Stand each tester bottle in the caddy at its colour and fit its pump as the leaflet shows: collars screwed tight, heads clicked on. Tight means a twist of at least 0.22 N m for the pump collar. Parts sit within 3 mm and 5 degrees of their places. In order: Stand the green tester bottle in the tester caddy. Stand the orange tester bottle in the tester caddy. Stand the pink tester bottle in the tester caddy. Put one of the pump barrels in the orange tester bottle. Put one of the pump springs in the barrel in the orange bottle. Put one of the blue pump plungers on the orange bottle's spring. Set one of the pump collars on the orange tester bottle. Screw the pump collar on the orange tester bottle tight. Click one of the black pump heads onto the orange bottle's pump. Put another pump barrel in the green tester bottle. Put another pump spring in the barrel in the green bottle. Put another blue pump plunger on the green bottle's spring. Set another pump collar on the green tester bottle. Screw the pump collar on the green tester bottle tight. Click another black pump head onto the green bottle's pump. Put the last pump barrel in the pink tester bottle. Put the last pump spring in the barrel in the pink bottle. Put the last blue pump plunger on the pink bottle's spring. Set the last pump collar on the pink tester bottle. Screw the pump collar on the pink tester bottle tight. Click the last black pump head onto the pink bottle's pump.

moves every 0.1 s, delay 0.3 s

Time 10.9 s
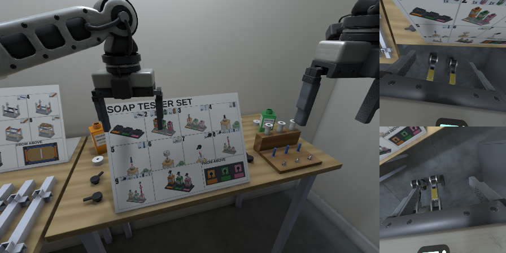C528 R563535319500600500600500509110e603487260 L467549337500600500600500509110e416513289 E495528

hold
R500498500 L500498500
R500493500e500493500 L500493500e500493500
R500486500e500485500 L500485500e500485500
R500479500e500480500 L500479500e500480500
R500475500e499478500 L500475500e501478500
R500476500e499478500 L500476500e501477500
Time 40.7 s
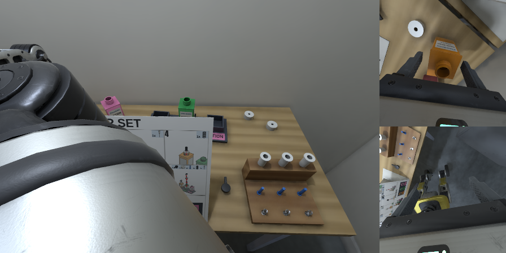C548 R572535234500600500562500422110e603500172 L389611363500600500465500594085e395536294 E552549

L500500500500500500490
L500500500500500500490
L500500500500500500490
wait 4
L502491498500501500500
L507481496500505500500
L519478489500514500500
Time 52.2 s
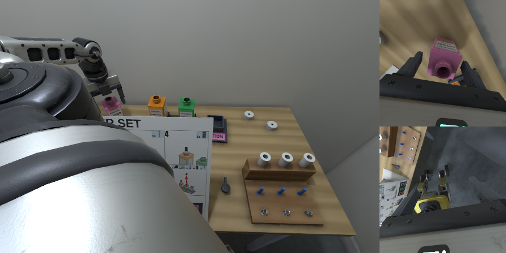C548 R572535234500600500562500422110e603500172 L424612372499600500580500560085e400530309 E552549

L500500500500500500460
L500500500500500500490
L500500500500500500490
L500500500500500500490
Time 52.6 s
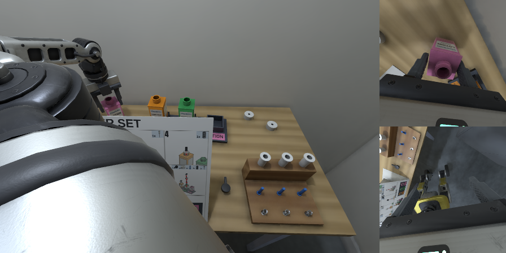C548 R572535234500600500562500422110e603500172 L424612372499600500580500560055e400530309 E552549

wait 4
L502488499500501500500e498500497
L505475499500502500500e496500492
L512464498500504500500e497498495
L520458498500507500500e499496499
L526456498499508500500e501497504
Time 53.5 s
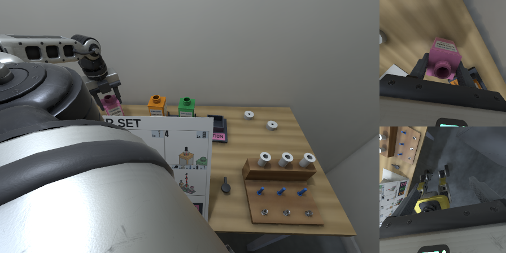C548 R572535234500600500562500422110e603500172 L425606372499600500581500559056e400530308 E552549

L530456498499508499500
L532457498500508500500
L534459498500508500500
L538463497499508500500
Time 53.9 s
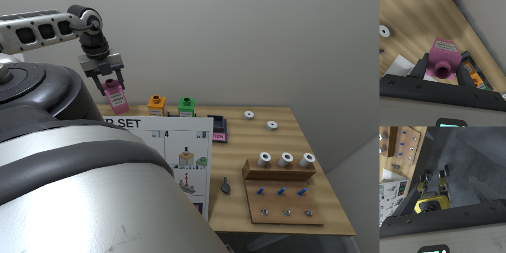C548 R572535234500600500562500422110e603500172 L436587371500600500587500549056e400528309 E552549

L542468497499508500500
L547475497500508499500
L550480497500508499500
L551485496500508500500
